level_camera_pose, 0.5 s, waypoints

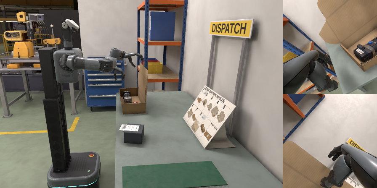R -25 295 1756, 60 80 7, 79 -61 12, 69, tips 17 4 124, 27 89 125, 6 90 125, -16 89 121. L -223 508 2025, 1 100 0, -98 1 -18, 52, tips 17 -12 124, 27 -81 124, 6 -81 125, -16 -81 121. Base. Camera 1522, 0 31 95, 100 -1 0
R494574689560580507579439512069t500500500i500500500m500500500r500500500 L444627756501600500402501482052t500500500i500500500m500500500r500500500 B500500500

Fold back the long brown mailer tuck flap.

R505571685558581508580442512069i500500501m500500501 Lm500500499
